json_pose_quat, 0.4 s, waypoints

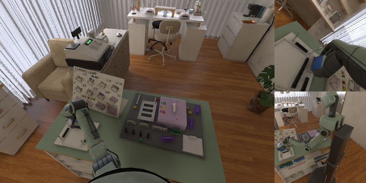R 672 328 70, 23 -6 -97, 41 91 4, 40, tips 19 16 149, 19 97 150, 8 54 76, -14 51 67. Base. Camera 110 -13 851, 69 -11 -72, -16 -99 0
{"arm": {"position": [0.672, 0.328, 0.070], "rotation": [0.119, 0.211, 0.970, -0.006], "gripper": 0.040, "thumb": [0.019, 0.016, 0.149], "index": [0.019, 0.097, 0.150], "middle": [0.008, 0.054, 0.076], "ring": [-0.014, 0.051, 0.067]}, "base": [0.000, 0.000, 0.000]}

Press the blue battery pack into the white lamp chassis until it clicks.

{"arm": {"position": [0.669, 0.329, 0.070], "rotation": [0.115, 0.208, 0.971, -0.005], "gripper": 0.025, "thumb": [0.021, 0.046, 0.143], "index": [0.022, 0.068, 0.145], "ring": [-0.014, 0.051, 0.068]}}
